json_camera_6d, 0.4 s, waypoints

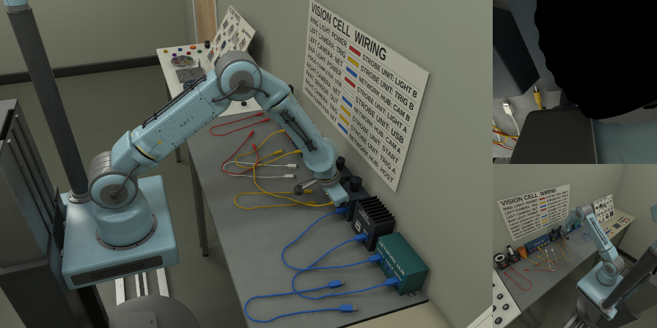R 266 107 1213, 33 69 64, 30 57 -76, 17. Base. Camera 863, -1 -80 -61
{"arm": {"position": [0.266, 0.107, 1.213], "rotation": [0.896, -0.444, 0.017, 0.298, 0.572, -0.764], "gripper": 0.017}, "base": [0.000, 0.000, 0.000]}

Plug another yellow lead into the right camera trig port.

{"arm": {"position": [0.265, 0.104, 1.209], "rotation": [0.895, -0.445, 0.014, 0.296, 0.571, -0.766], "gripper": 0.017}, "base": [0.000, 0.000, 0.000]}
